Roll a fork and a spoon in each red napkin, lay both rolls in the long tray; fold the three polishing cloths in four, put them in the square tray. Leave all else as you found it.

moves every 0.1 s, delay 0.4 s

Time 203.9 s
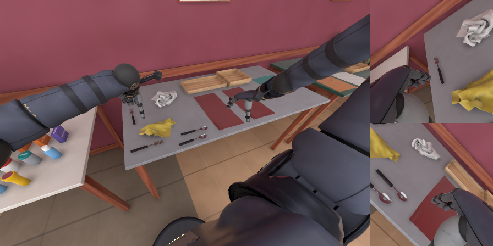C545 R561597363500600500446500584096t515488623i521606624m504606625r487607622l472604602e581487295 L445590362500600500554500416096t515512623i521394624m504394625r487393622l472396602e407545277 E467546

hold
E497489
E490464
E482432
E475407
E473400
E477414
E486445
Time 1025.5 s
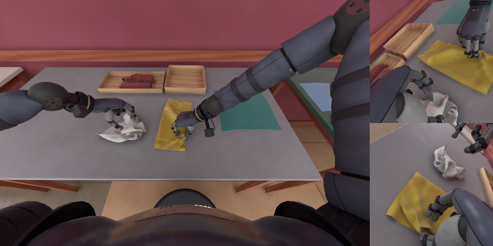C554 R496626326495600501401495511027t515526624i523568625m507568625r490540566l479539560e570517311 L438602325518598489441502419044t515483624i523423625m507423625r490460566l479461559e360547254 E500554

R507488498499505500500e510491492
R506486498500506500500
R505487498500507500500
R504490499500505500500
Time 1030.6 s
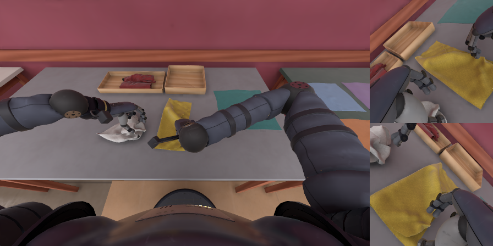C554 R493617315499600503484497599047t515516624i523578625m507578625r490540566l479539560e573564317 L449605324516598492448501415044t515483624i523423625m507423625r490460566l479461559e362544263 E500554

R500500500
L500500500
hold
hold
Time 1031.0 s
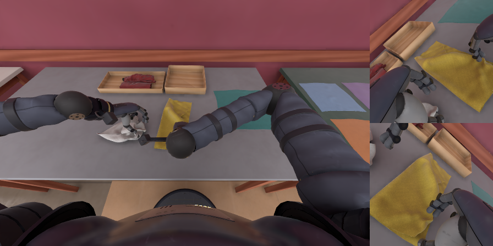C554 R492618313500600503505497600047t515516624i523578625m507578625r490540566l479539560e564565319 L451606324516598493449502414044t515483624i523423625m507423625r490460566l479461559e363544265 E500554

R500503499
R500506499
R499509499
R498510499
R498511499
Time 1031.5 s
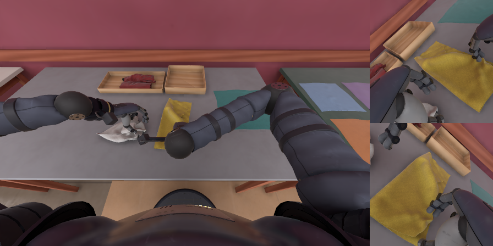C554 R492618313500600503506497600047t515516624i523578625m507578625r490540566l479539560e564565319 L451606324516598493449502414044t515483624i523423625m507423625r490460566l479461559e363544265 E500554

R499511499
R499511498
R499511499
R499509499
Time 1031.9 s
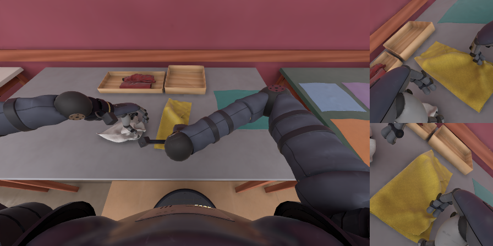C554 R491622313500600503506497600047t515516624i523578625m507578625r490540566l479539560e563568319 L451606324516598493449502414044t515483624i523423625m507423625r490460566l479461559e363544265 E500554

R499505499
R500502500
hold
hold
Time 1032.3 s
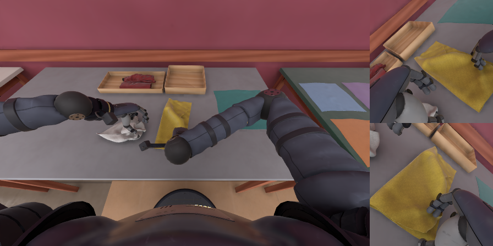C554 R491627312500600503506497600047t515516624i523578625m507578625r490540566l479539560e562571318 L451606324516598493449502414044t515483624i523423625m507423625r490460566l479461559e363544265 E500554

R500502502t500506500i500495500m500496501
R500502504
R501502505i500495500m500496500
R501502505t500505500i500495500m500495500e502495501
R500502505i500495500m500496500
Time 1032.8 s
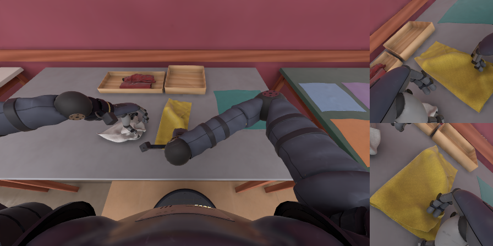C554 R490628312500600503506497600047t515516624i523578625m506578625r490540566l479539560e562571318 L451606324516598493449502414044t515483624i523423625m507423625r490460566l479461559e363544265 E500554

R500502505t500504500i500495500m500496501
R501502505t500505500i501495500m500496501
R501502505t500505500i501496500m500496501
R501502504t500506499i500496500m500496500
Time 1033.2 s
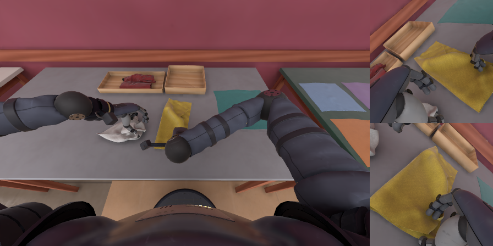C554 R490628314500600503506497600036t515520625i523571625m506572625r490540566l479539560e563570318 L451606324516598493449502414044t515483624i523423625m507423625r490460566l479461559e363544265 E500554

Rt500506499i500496500m500496500
Rt500505500i500496501m500496501
Ri500496500
R500502499499500499500t500504500i500495500m500496500
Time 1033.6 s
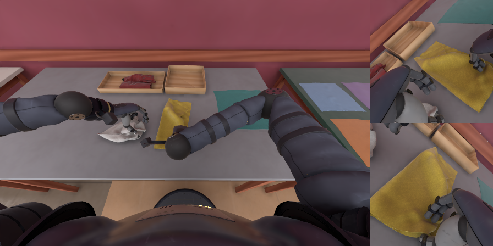C554 R490628316500600503506497600025t515525625i524564625m506564625r490540566l479539560e563569318 L451606324516598493449502414044t515483624i523423625m507423625r490460566l479461559e363544265 E500554

Rt500505500i500494500m500495500
Rt500506500i500494500
Rt500506499i500493499m500495500
Rt500507499i500493499m500495500
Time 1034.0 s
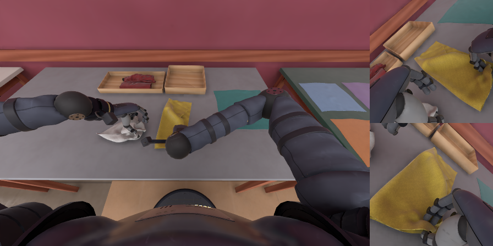C554 R490628317500600503506497600015t515530624i524560626m506560625r490540566l479539560e564569318 L451606324516598493449502414044t515483624i523423625m507423625r490460566l479461559e363544265 E500554

Rt500507499i500494499m500495500
Ri500495499m500495500
R501502499i499497499m500498499
R501499499t500511497i498495498m499496498r500500498l500500498
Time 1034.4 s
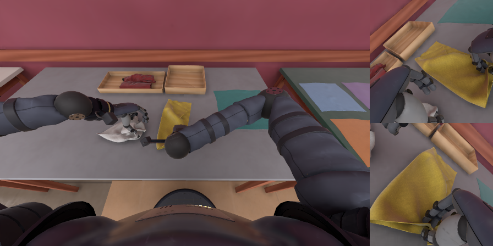C554 R490628317501600503506497600005t515534625i524553626m506555625r490540566l479539560e563569318 L451606324516598493449502414044t515483624i523423625m507423625r490460566l479461559e363544265 E500554

R501496499500500501500t501515495i497494497m499494497r500500497l501500497
R501492499500499503500r500500497
R501490499500498505500r500500497l501501497
R501493499501497507500r500500497
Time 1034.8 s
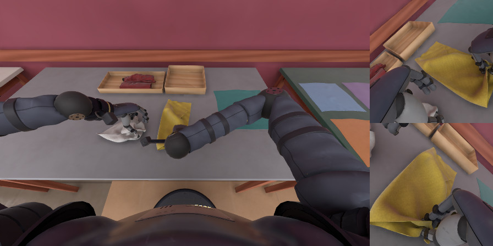C554 R490627317501600503506497600001t515535625i525549625m507552626r490540566l479539560e563569318 L451606324516598493449502414044t515483624i523423625m507423625r490460566l479461559e363544265 E500554

R502496499502496509500r500500497l500500498
R502497499502496510500r500500497l500500498
R502498499502496510500l500500498
R502498499501496510500r500501497l500501498
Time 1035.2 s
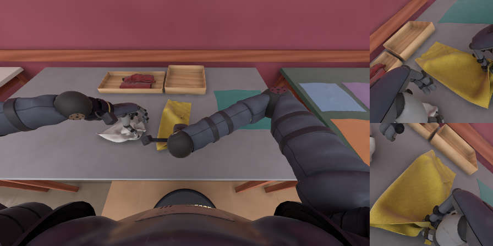C554 R491625316497600503505497600000t515535625i523548625m506549624r490540563l479539556e566568318 L451606324516598493449502414044t515483624i523423625m507423625r490460566l479461559e363544265 E500554

R501498499501496510500l500501498e521501493
R501498500502496510500
R502498500502496510500r499501499l500501499
R502499499501497508500
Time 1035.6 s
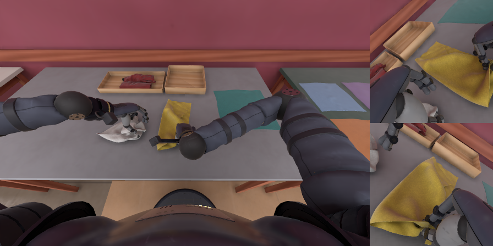C554 R491623316482598505499494600000t515535625i523548625m506549624r490540559l479540553e575569316 L451606324516598493449502414044t515483624i523423625m507423625r490460566l479461559e363544265 E500554

R501499499501498505500r500501499
Rr500502499
hold
hold
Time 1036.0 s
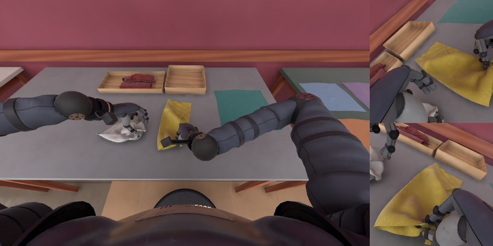C554 R491622316467594506494491599000t515535625i523548625m506549624r490541557l478541551e585570312 L451606324516598493449502414044t515483624i523423625m507423625r490460566l479461559e363544265 E500554

hold
R500500501
R500500503 L500500503 B498500500
R500500506 L500500506 B494500500
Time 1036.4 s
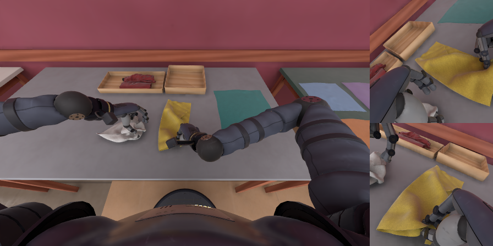C554 R491622315463593506492490599000t515535625i523548625m506549624r490543556l478541551e588571311 L451606324516598493449502414044t515483624i523423625m507423625r490460566l479461559e363544265 E500554

R500500508 L500500508 B491500500
R501499510e503494500 L500499510e504494508 B489500500
R501499511e503493500 L500499511 B488500500
R500500512e503496500 L500500512 B488500500
R499500510e502498500 L500500510 B489500500
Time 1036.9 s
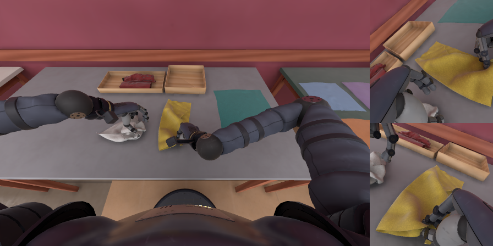C554 R491622317463593506493491599000t515535625i523548625m506549624r490543556l478541551e588571310 L451606325516598492449501414044t515483624i523423625m507423625r490460566l479461559e363543266 E500554

R500500508e502497500 L500500508 B491500500
R500500505 L500500505 B495500500
hold
hold
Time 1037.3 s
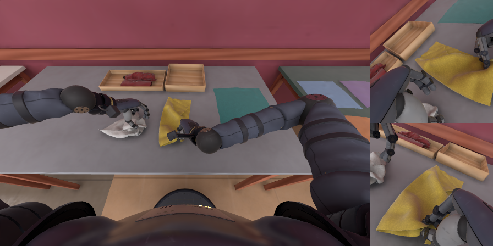C554 R491622322463593506493490599000t515535625i523548625m506549624r490543556l478541551e589569311 L451606330516598493449502414044t515483624i523423625m507423625r490460566l479461559e365541270 E500554

hold
hold
R500500499502497502500
R500501500504493503500
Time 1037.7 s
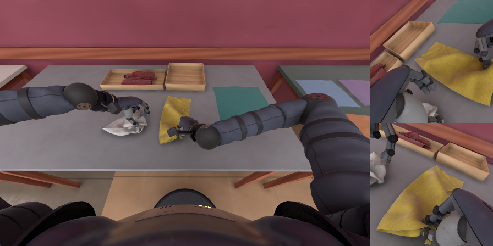C554 R491622324463593506493490599000t515535625i523548625m506549624r490543556l478541551e589568311 L451606333516598493449502414044t515483624i523423625m507423625r490460566l479461559e366541272 E500554

R501501500505491504500
R501501500505489505500
R501501500506488506500
R501501500506488506500
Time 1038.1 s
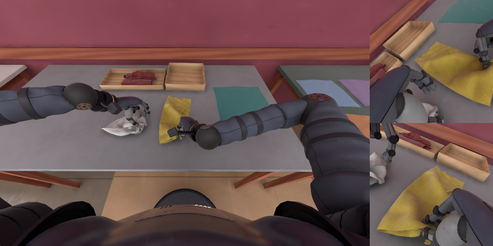C554 R491622324462592507491489599000t515535625i523548625m506549624r490543556l478541551e590568310 L451606333516598493449502414044t515483624i523423625m507423625r490460566l479461559e366541271 E500554

R501501500505490505500
R501501500503494503500
hold
R500500500501499501500
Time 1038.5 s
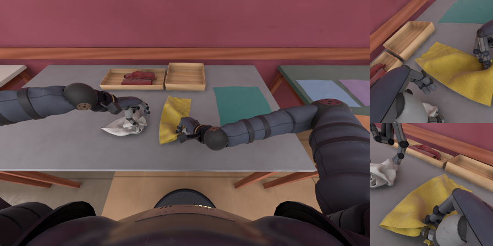C554 R490622324454589507476480595000t515535625i523548625m506549624r490543556l478541551e598570305 L451606332516598493449502414044t515483624i523423625m507423625r490460566l479461559e366541271 E500554

Re500497501
R500500500500500500500
hold
L501500500
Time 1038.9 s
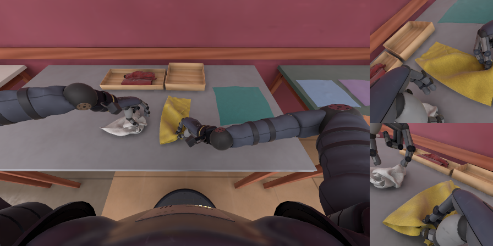C554 R491623324450586507468474591000t515535625i523548625m506549624r490543556l478541551e602571302 L451606332516598493449502414044t515483624i523423625m507423625r490460566l479461559e365541271 E500554

L504503498500498501500
L508505495501496502500
L512508493501494503500
L514510491501493503500
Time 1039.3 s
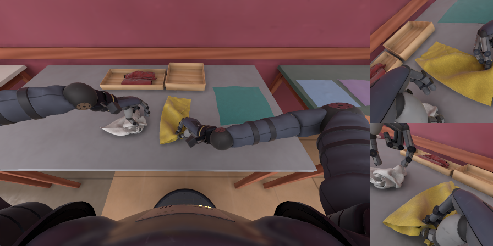C554 R491623324449586507467473591000t515535625i523548625m506549624r490543556l478541551e602569303 L451606332516598493449502414044t515483624i523423625m507423625r490460566l479461559e365541271 E500554

L515510490502493503500
L515510491502492503500
L515510491502492503500
L515510491502493504500
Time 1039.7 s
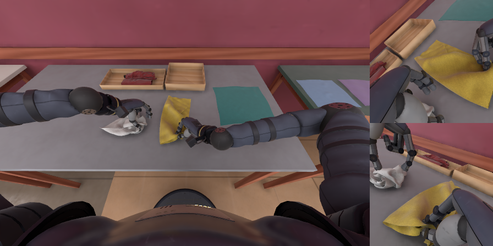C554 R491623324449586507467473591000t515535625i523548625m506549624r490543556l478541551e602569303 L454608331513599494454501411044t515483624i523423625m507423625r490460566l479461559e367541275 E500554

L515510491502493504500
L515510491501492503500e522503528
R500501500 L513513492501493503500
L511515494501495503500
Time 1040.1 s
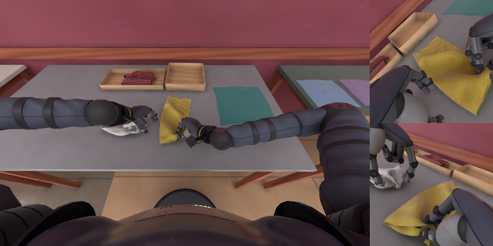C554 R491623324449586507467473591000t515535625i523548625m506549624r490543556l478541551e602569303 L460613327509600499465502406044t515483624i523423625m507423625r490460566l479461559e372543283 E500554

L509517494501495502500
L506517495501496502500
L504514497500497502500
L503509498500498501500
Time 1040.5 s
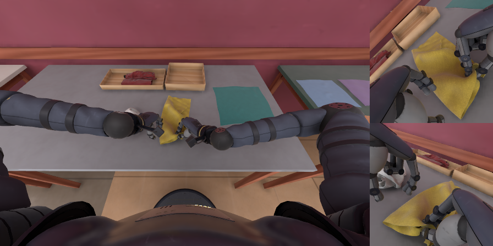C554 R491623324449586507467473591000t515535625i523548625m506549624r490543556l478541551e602570303 L467618323504600502475503403044t515483624i523423625m507423625r490460566l479461559e381545295 E500554

L502504499
hold
hold
L501502499
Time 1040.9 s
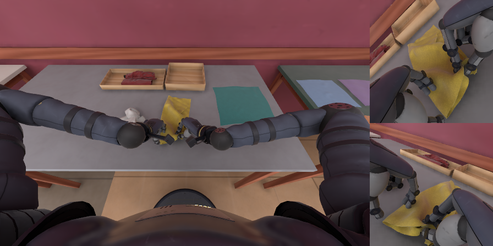C554 R491623324449586507467473591000t515535625i523548625m506549624r490543556l478541551e602570303 L470625321501600503481503402044t515483624i523423625m507423625r490460566l479461559e388551302 E500554

L503505498
L503506498
L503505498
L502503499e503499503
